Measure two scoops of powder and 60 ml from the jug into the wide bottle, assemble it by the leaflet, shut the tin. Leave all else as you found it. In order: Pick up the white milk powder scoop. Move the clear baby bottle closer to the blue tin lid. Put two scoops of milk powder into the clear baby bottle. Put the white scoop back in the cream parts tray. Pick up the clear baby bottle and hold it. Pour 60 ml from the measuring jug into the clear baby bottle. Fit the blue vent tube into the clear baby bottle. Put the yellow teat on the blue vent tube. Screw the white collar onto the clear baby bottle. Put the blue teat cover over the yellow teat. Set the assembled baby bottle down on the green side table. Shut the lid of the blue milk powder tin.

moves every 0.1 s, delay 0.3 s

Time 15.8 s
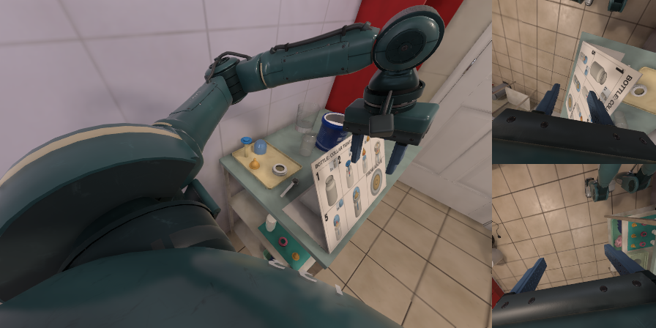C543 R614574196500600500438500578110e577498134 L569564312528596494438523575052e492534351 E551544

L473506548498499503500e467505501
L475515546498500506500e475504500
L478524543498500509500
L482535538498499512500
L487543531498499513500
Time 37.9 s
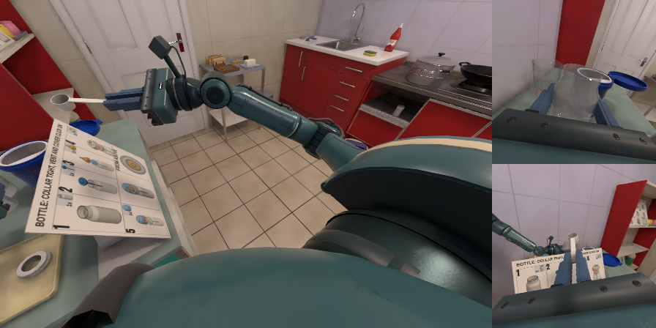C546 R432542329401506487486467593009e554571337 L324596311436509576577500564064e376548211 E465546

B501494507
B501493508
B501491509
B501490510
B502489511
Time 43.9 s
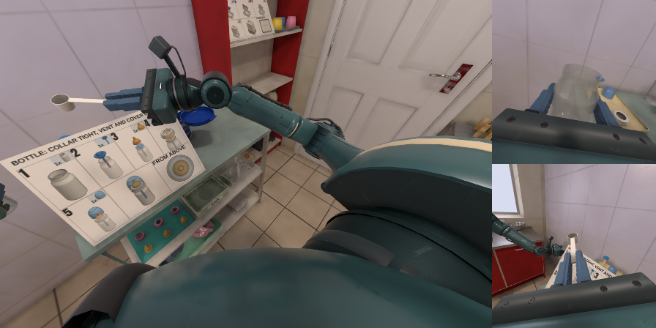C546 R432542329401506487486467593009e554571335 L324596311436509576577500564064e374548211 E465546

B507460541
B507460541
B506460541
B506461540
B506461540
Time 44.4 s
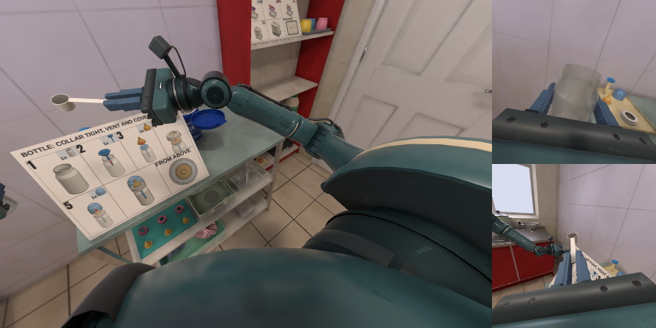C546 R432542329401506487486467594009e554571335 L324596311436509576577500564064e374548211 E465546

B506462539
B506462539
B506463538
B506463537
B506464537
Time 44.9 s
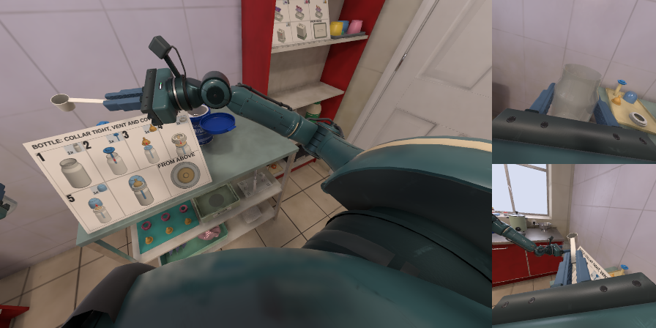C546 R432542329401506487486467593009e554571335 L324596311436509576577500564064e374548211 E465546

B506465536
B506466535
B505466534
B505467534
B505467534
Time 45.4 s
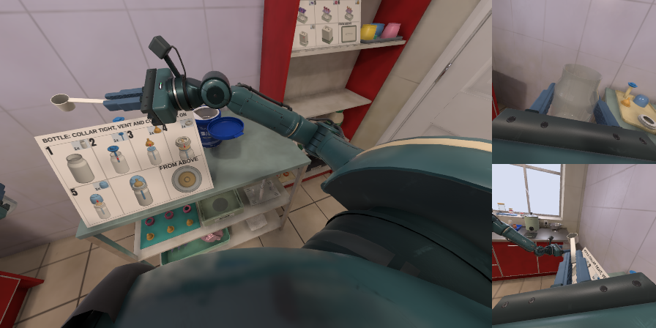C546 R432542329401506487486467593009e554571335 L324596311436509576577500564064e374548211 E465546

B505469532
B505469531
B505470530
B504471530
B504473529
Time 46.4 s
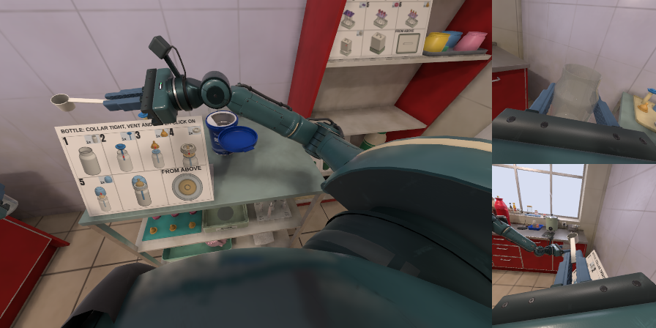C546 R432542329401506487486467593009e554571336 L324596311436509576577500564064e375548211 E465546

B503477522
B503479521
B503480520
B503481520
B502482519
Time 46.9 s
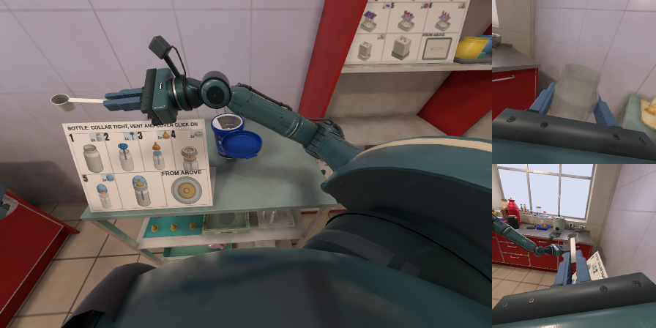C546 R432542329401506487486467593009e554571336 L324596311436509576577500564064e375548211 E465546

B502483517
B502485515
B502486514
B502487514
B502487513
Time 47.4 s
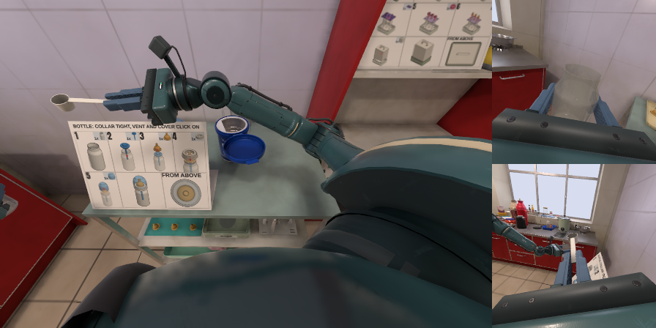C546 R432542329401506487486467593009e554571336 L324596311436509576577500564064e375548211 E465546

B502489511
B501490510
B501491509
B501492508
B501494506
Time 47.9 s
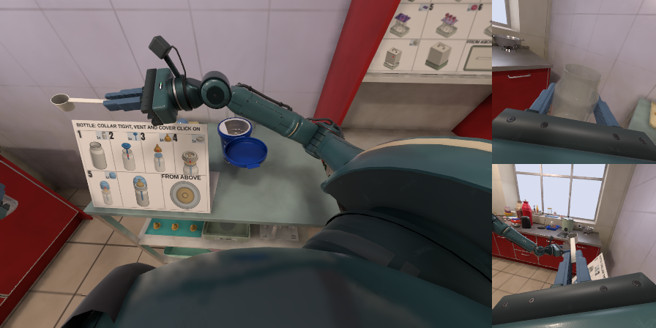C546 R432542329401506487486467594009e554571336 L324596311436509576577500564064e375548210 E465546

B501495505
B500496504
B500498503
hold
hold
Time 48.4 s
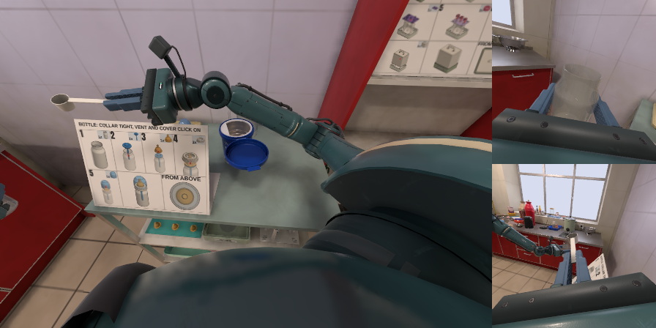C546 R432542329401506487486467593009e554571337 L324596311436509576577500564064e376548211 E465546

hold
hold
L514501501500504500500
L530502502500509500500
L544503503500514500500
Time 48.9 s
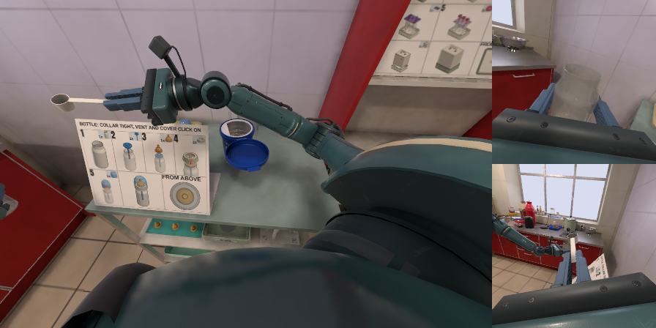C546 R432542329401506487486467593009e554571337 L324596311436509576577500564064e376548210 E465546

L553503504500518500500
L558504503500519500500e499498487
L558504502500519500500
L559503502500520500500
L559503500500520500500
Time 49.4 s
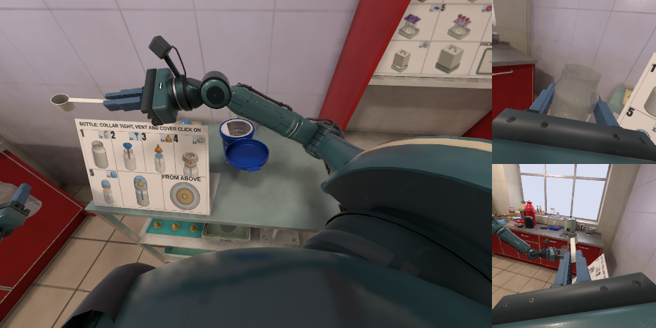C546 R432542329401506487486467593009e554571337 L341597313451509587587500549064e375548205 E465546

L559504499500520500500e500500495
L559504498501520500500e500499499
L560504498500520500500e501505499
L560504497500520500500e501508497
L559503496500519500500
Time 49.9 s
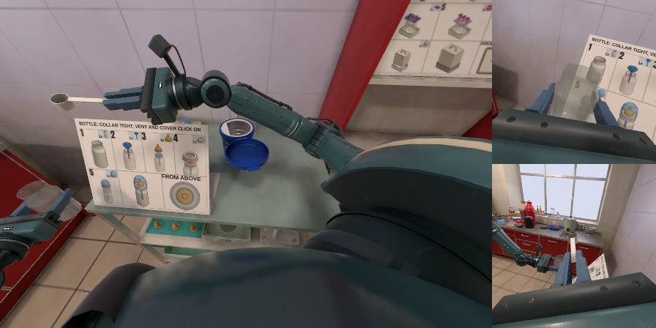C546 R432542329401506487486467593009e554571337 L375598313488509599599500513064e375548200 E465546

L559503496500519500500
L558503496500518500500
L558504496500518500500
L558504496500517500500e501501521
L558504497500516500500e502502525
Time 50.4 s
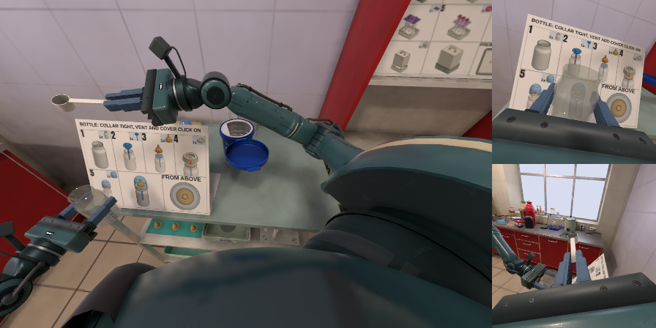C546 R432542329401506487486467593009e554572337 L407601311522508597597500478064e375551200 E465546

L557503498500515500500e503504525
L556504498500514501500e504506525
L556504499500513500500e506508528
L557504500500512500500e508510530
L557504501500511500500
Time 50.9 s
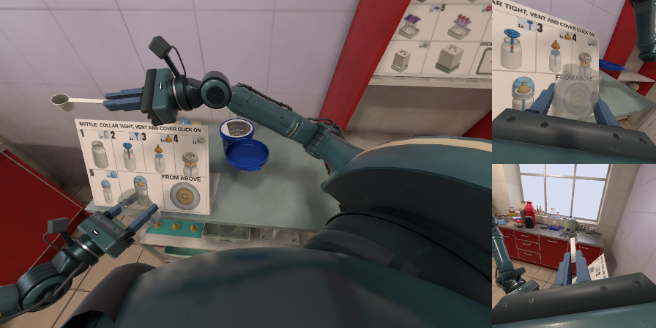C546 R432542329401506487486467593009e554572337 L437603309549508587587500450064e376552211 E465546

L555505503500510500500
L555505505500509500500
L554506506499509500500
L554506507500508500500e522516534
L553506509500507500500e526516535
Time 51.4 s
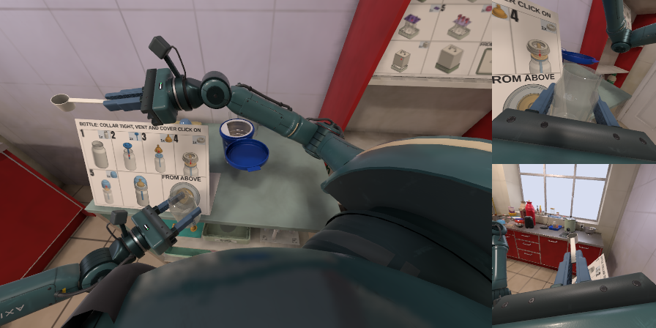C546 R432542329401506487486467593009e554571337 L467605310566508574575500433064e381559227 E465546

L553506511500506501500e530517534
L551506513500505501500e532516531
L551507514500504500500e536515531
L551508516500503500500e539514529
L551508517500503500500e541513527
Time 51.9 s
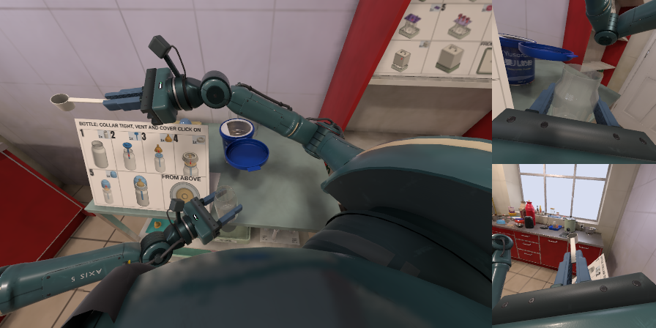C546 R432542329401506487486467593009e554571337 L493607314575508565566500425064e394568245 E465546

L549508518499503500500
L544510517499503500500
L538512515500502500500
L524515510
L509516504
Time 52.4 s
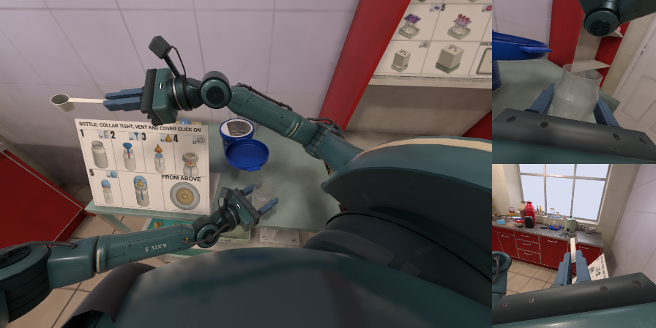C546 R432542329401506487486467594009e554571337 L523612324580508559560500420064e416576260 E465546

L500514501
L499511500
hold
L500502500500500500528
L500502500
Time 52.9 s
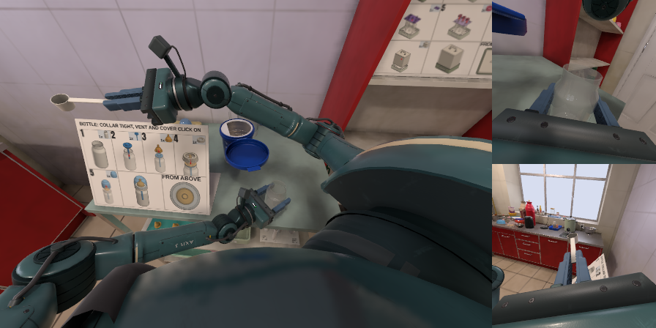C546 R432542329401506487486467593009e554571337 L532619327581508558559500419064e428581263 E465546

hold
hold
hold
hold
hold
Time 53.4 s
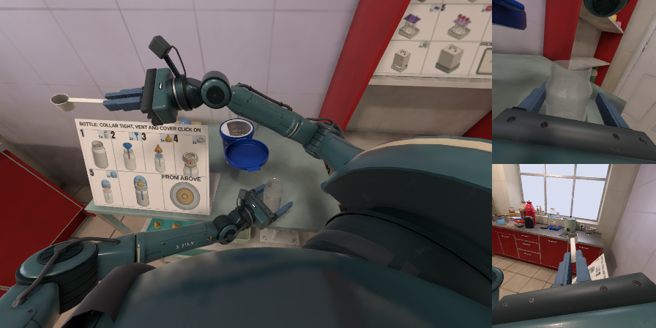C546 R432542329401506487486467593009e554571337 L532620327581508558559500419091e429582263 E465546

hold
hold
hold
hold
hold
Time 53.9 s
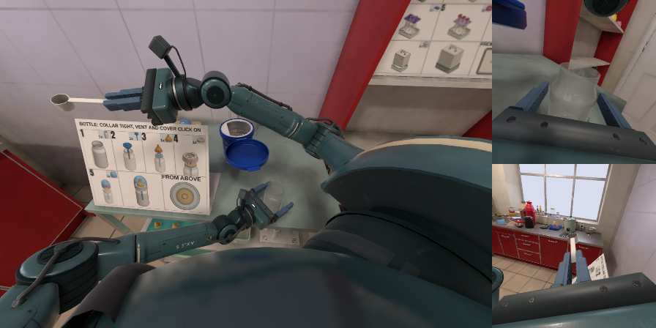C546 R432542329401506487486467593009e554571337 L532620327581508558559500419092e429582263 E465546

R501500502510499499500 L493499496
R501501504521499499500 L486497490
R502501505531498499500 L478495485e475494492
R503501506537497498500 L475492482
R504501508540497497500 L473488481
R504502509540497497500 L474484481
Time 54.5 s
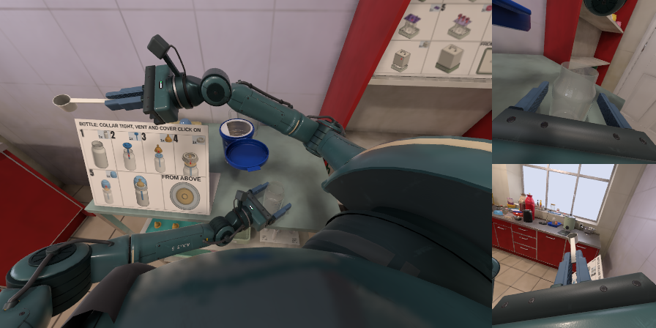C546 R432542330401509488485454588009e554570338 L529620325581508558559500419092e425581262 E465546

R505502509540497497500 L477483484
R506502509539496496500 L483486487
R507501510539495495500e507481504 L491492493
R508502511540495494500 L497497498
R509502512540495493500
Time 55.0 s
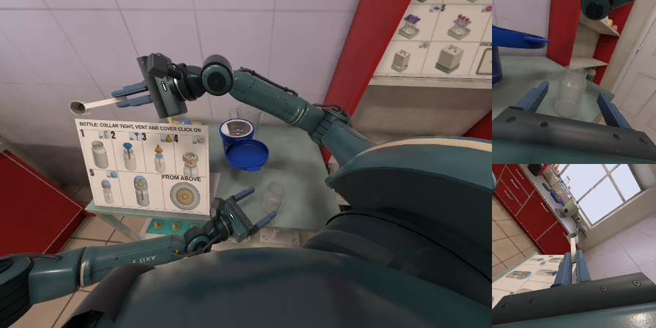C546 R434543334402521493478409535009e557562340 L515613316581508559559500419092e410577255 E465546

R510502512539495493500
R511502513539494492500
R512503513539493491500
R513502513538493490500
R514503514538492488500e510484500
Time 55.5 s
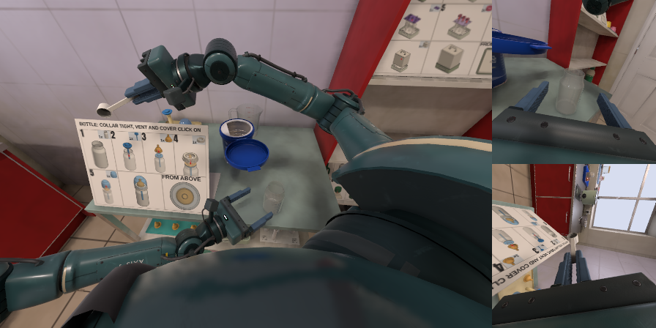C546 R439544340406533504468412464009e561554341 L513611314581508558559500419092e407575254 E465546

R515503515537492487500e510483499 Le500497502
R516503516536491486500
R517503516535490484500
R518505517535490482500
R520504518534489481500
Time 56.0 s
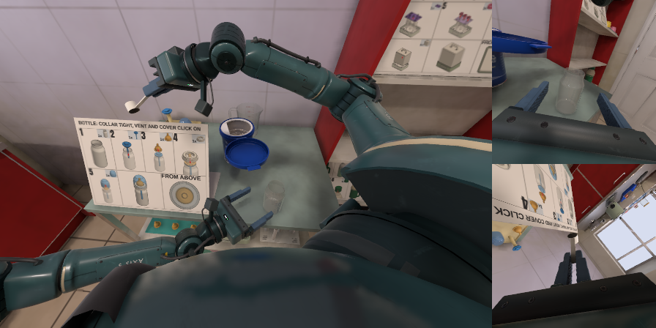C546 R446545348412543518465464413009e566546341 L513610314581508558559500419092e407575254 E465546

R521505518532487480500
R523506519531486478500
R524507519529485476500
R525508519526483474500e507487497
R527509520523482473500
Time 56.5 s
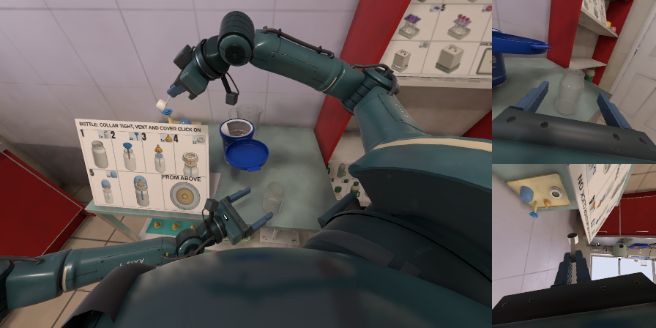C546 R455548356421553531481526405009e570541340 L513611314581508558559500419092e407575254 E465546

R528510520520480472500
R529512520516478470500
R530513520512476469500
R531515520507474470500
R531517519502473470500
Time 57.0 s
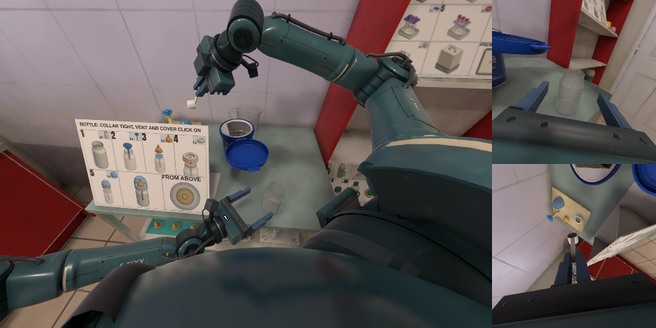C546 R468552366438569538530566431009e574536338 L513611314581508558559500419092e407575254 E465546

R531519517498472471500
R529521515493472472500
R527523513488473474500
R523521511487477478500e474495505
R517516508490483484500
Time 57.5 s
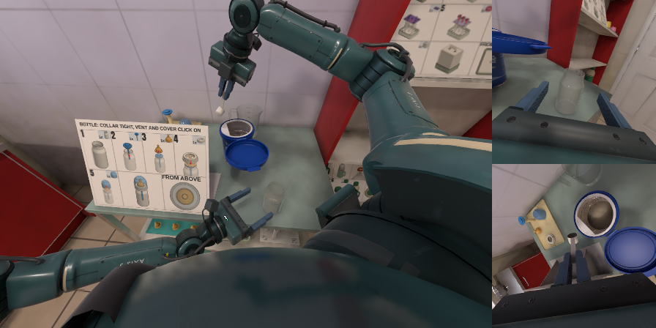C546 R486561378470592524589536471009e570533339 L513611314581508558559500419092e407575254 E465546

R510507504494490491500
hold
hold
hold
R500510502497501500500
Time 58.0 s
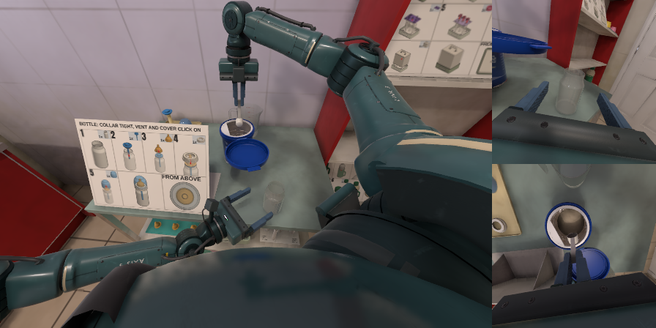C546 R497570383500600500600500503009e559531342 L513611314581508558559500419092e407575254 E465546

R500521504495502500500
R499534502496501500500
R499541499
R500545497
R500546497e505516500
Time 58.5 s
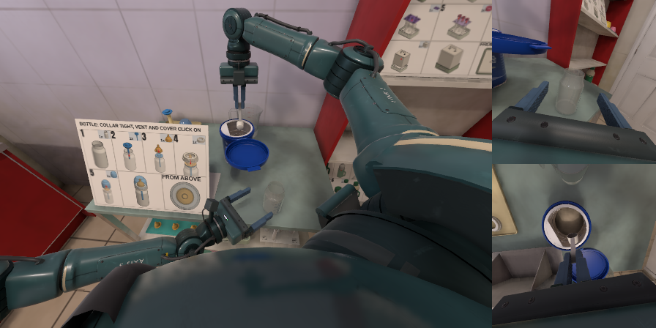C546 R497573383500600497600500503009e557533342 L513611314581508558559500419092e407575254 E465546

R500542498499500500500
R500537499498500500500
R500531499497500500500
R500524500497500500500
R500520500497500500500
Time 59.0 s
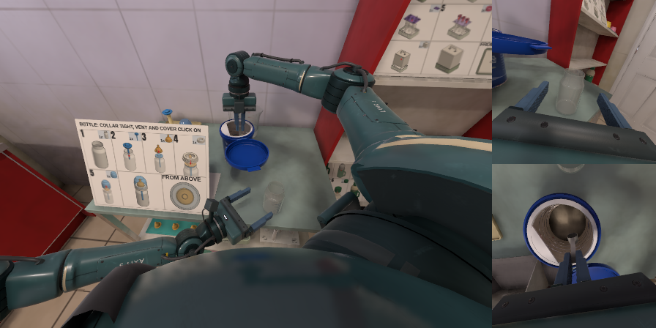C546 R497597382500600494600500502009e559542342 L513611314581508558559500419092e407575254 E465546

R500518502497500500500
R500512508
R499506514501500500500
R499502517
R500500518503500500500
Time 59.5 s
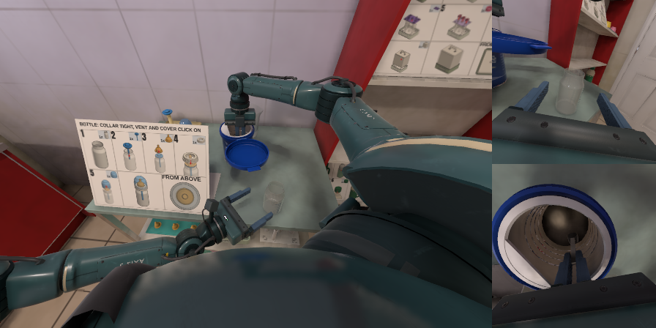C546 R497610382500599488600500502009e556548343 L513611314581508558559500419092e407575254 E465546

R500500518503500501500
R500500518504500501500
R500500518507500500500
R500500516510501500500
R500501508514501500500e515494501
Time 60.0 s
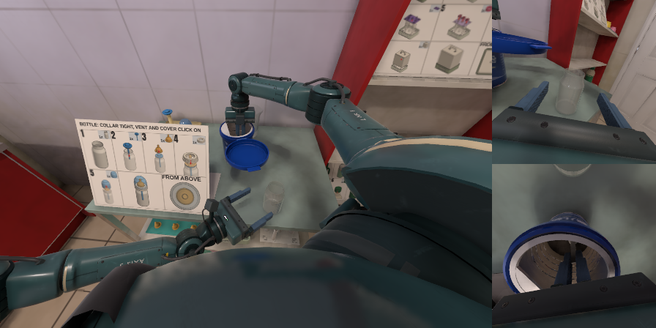C546 R497612391500600491600500502009e550549343 L513611314581508558559500419092e407575254 E465546

R501501499516500500500
R501501492517500500500
R500501489517500500500
R500500487517500500500
R500498487517500500500
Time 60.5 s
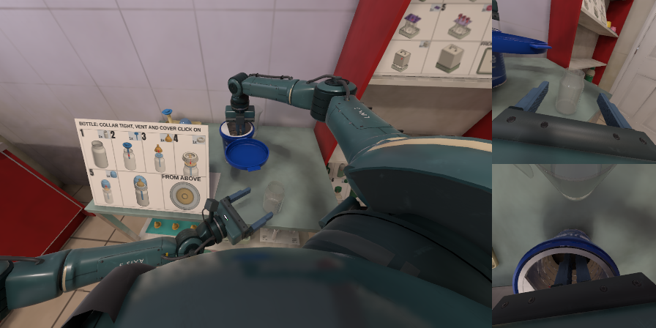C546 R497612396500599511600500502009e555547343 L513611314581508558559500419092e407575254 E465546

R500491488515500500500
R500485489512500500500
R501477490512501500500
R501473489513501500500
R500469489515500500500
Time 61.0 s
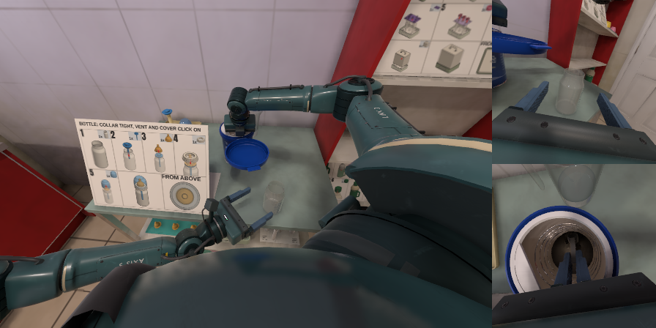C546 R497610389499591540600500502009e567545341 L513611314581508558559500419092e407575254 E465546

R501469489518500500500
R501473490519500500500
R501477491520500500500
R500480493520499500500
R500481493519499500500
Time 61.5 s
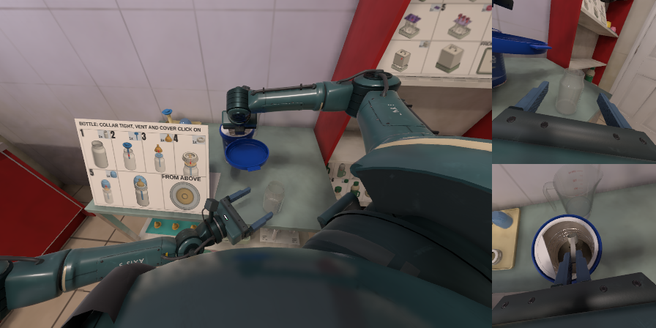C546 R497597384499580560600500502009e572542339 L513611314581508558559500419092e407575254 E465546

R501483494519500500500
R501485494519500500500
R501488495517500500500e495499502
R500490496513500500500e496498502
R500494498507500500500e497500501
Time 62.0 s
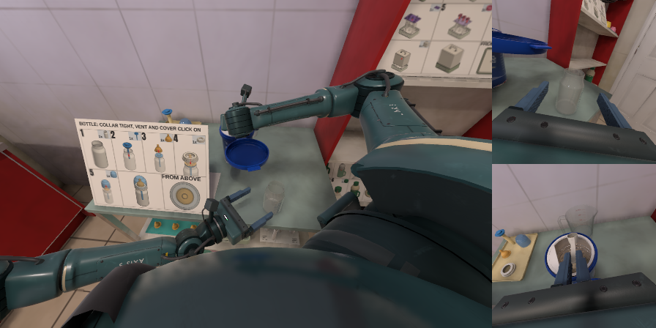C546 R497584380498551586600500503009e573542339 L513611314581508558559500419092e407575254 E465546

R500499499
hold
hold
hold
hold
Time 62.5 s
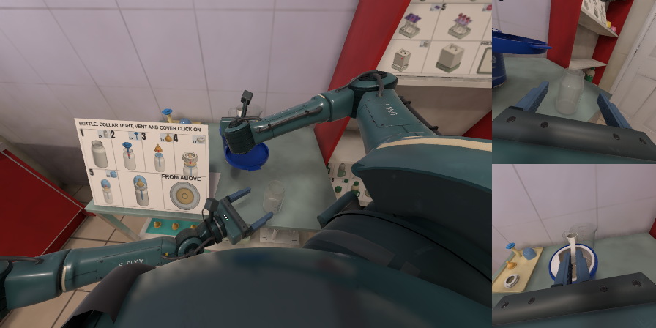C546 R498580378497533594600499503009e571542340 L513611314581508558559500419092e407575254 E465546

R500499502493500500500
R500497504484500499500
R500494505476500499500
R500493504471500500500
R499491503469500500500
R499491502469500500500
R499490502469500500500
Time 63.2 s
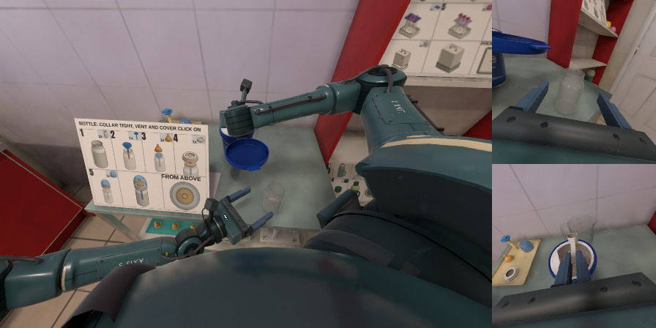C546 R498579379498552586600498503009e573539339 L513611314581508558559500419092e407575254 E465546

R499490502468500499500
R499489501468500499500
R499489500469500500500
R499489500474500500500
R500491500480500500500
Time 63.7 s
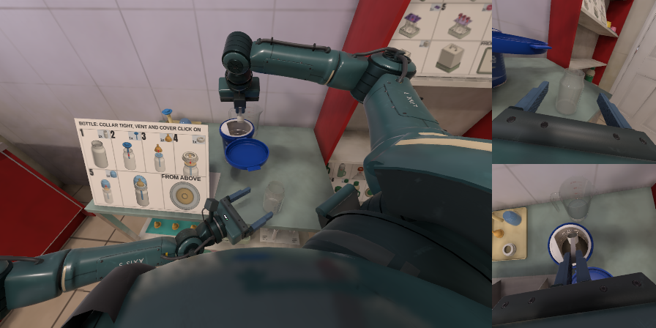C546 R497574381499590544600499503009e571533339 L513611314581508558559500419092e407575254 E465546

R500495500489500500500
hold
hold
hold
hold
